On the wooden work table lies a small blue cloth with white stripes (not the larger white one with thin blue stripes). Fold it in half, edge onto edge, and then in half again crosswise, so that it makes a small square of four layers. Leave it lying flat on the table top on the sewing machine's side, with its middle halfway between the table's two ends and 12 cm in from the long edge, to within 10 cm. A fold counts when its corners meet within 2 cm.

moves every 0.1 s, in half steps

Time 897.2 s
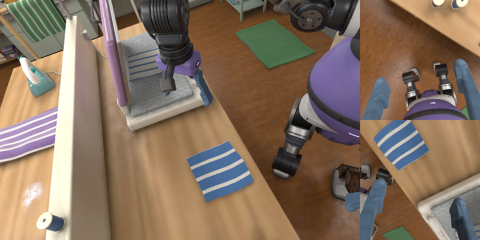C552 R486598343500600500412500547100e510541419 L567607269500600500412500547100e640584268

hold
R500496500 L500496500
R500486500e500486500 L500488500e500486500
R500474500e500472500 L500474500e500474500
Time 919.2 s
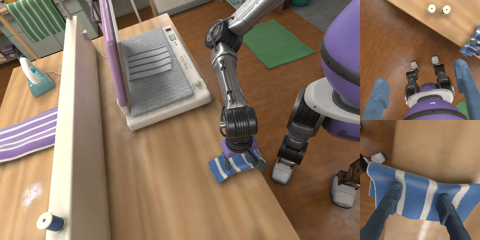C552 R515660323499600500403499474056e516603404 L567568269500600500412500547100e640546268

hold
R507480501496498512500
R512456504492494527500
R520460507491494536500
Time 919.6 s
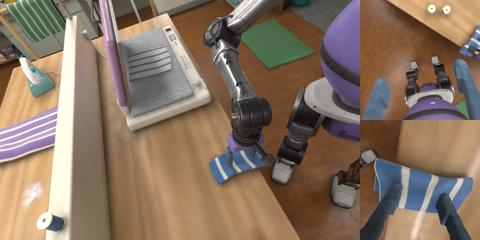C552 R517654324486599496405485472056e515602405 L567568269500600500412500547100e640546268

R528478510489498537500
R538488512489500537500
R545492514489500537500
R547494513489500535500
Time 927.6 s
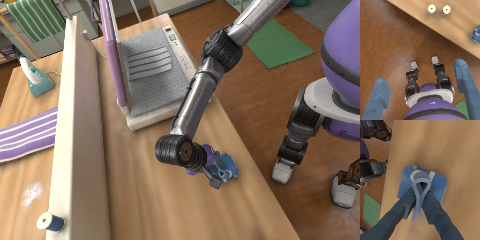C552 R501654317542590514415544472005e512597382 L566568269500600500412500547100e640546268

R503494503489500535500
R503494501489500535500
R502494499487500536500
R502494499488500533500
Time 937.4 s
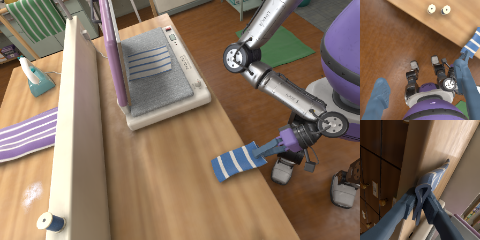C552 R529659327414551493451414485005e529614394 L567568269500600500412500547100e640546268

hold
hold
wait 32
R497492499503500486500
R493482499507498471500
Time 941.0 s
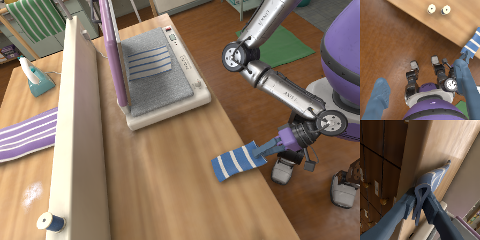C552 R529658327418557494445418483005e528614394 L567568269500600500412500547100e640546268

R490480498509498464500
R490480498509498464500
R488480496509498464500
R483480496509498464500
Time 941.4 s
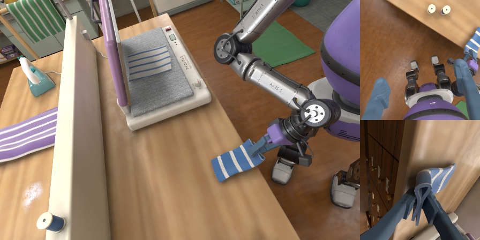C552 R526653327437577497425438477005e522609398 L567568269500600500412500547100e640546268

R480478493507498465500
R480476493508498466500
R477480492510500466500
R475484491509500464500
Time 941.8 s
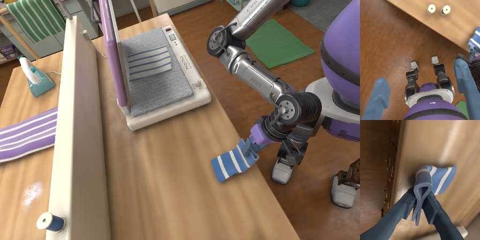C552 R521648325459591502412461473005e517605399 L567568269500600500412500547100e640546268

R473490492509498464500
R475496493509500464500
R475498493509500464500
R473496492507500465500
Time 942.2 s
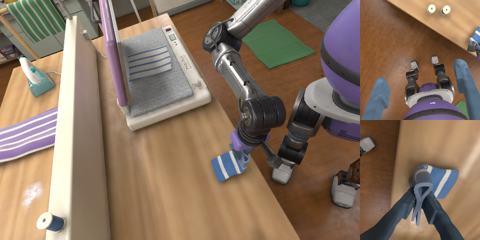C552 R515647323485599508405488471005e514601398 L567568269500600500412500547100e640546268

R473498492507500465500
R475498491506500467500
R484498494504500479500
hold
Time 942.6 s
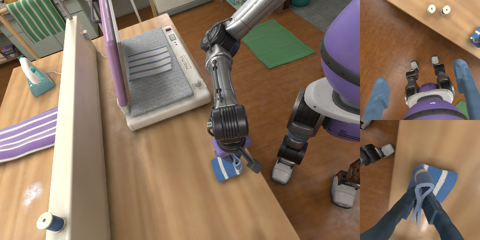C552 R511647322505599512405509471005e512600395 L566568269500600500412500547100e640546268

hold
hold
hold
hold
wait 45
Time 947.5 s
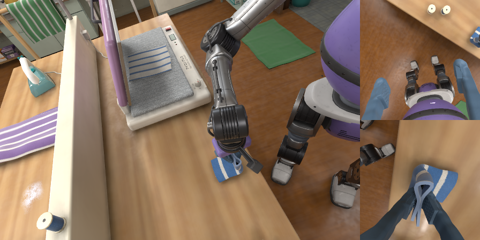C552 R511647322505599512405508471005e512600395 L567568269500600500412500547100e640546268

hold
hold
hold
hold
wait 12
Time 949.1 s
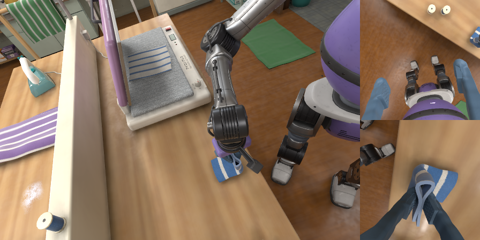C552 R511647322505599512405508471005e512600395 L567568269500600500412500547100e640546268

hold
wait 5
R497502499499500498500
R490504496499498487500
R480506493498494475500
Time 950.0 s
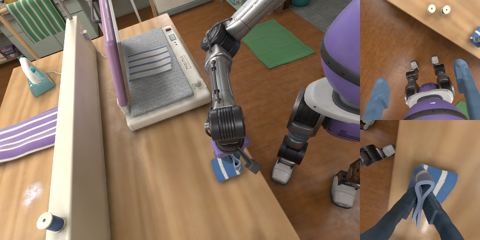C552 R510647321509599512405512470005e512599395 L567568269500600500412500547100e640546268

R476508490498494468500e487482484
R475512491500496468500e484478476
R475518491504498468500e491486467
R479520491505498470500
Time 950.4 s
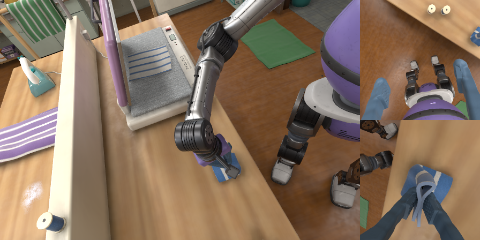C552 R505650320532594513412535467005e510596389 L567568269500600500412500547100e640546268

R484518494505500476500
R490518498506500482500
R496512500505500491500
hold
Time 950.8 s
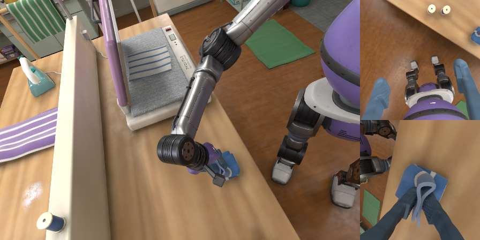C552 R502654319545588517418548469005e511596382 L567568269500600500412500547100e640546268

hold
hold
hold
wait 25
R503500501
